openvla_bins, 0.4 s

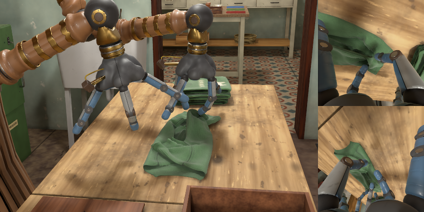R -69 37 1050, 24 90 37, -16 -34 93, 33, tips 0 -27 179, 146 0 157, 0 26 179, -146 0 158. L 111 3 1281, -2 92 38, -77 -26 58, 37, tips 0 28 179, 145 0 159, 0 -28 179, -146 0 158. Camera 500, -3 -94 -34

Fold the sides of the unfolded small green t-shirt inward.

128 128 128 128 128 128 44 128 128 128 128 128 128 128 128 128 128 128 128 128 136 131 125 129 125 49 128 128 128 128 128 128 128 128 128 128 128 128
